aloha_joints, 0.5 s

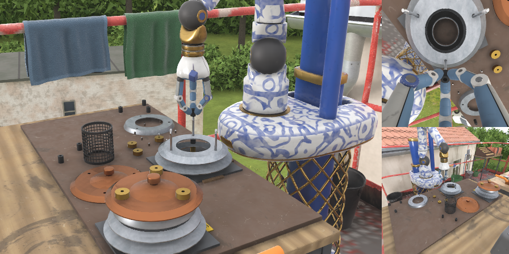R joints -56 -1 -46 133 0 48 70, 352 55 949, 0 1 -100, 51 -86 -1, 9, tips 0 -12 146, 10 6 146, -11 6 147. Torso joints 494. Base. Camera 955 1092 1361, -46 -81 -36, -87 50 0
[-0.980, -0.015, -0.800, 2.319, 0.003, 0.831, 1.220, 0.06, 0.000, -0.012, 0.146, 0.010, 0.006, 0.146, -0.011, 0.006, 0.147, 0.494, 0.000, 0.000, 0.000]

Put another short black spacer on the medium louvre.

[-0.985, 0.126, -0.843, 2.373, 0.168, 0.690, 1.057, 0.00, 0.000, 0.000, 0.140, -0.004, -0.001, 0.137, 0.005, -0.005, 0.136, 0.495, 0.000, 0.000, 0.000]
